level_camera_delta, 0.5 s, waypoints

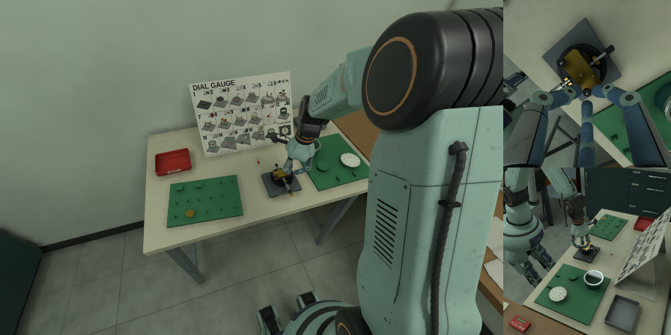R 147 561 462, -9 100 0, 77 7 64, 18, tips 0 -17 147, 15 8 147, -15 8 146. Base. Head -17 50. Camera 649, 0 77 64, 100 0 0

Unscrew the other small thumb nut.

R500506500488636500498t500502500i498498500m502499500 B500500500
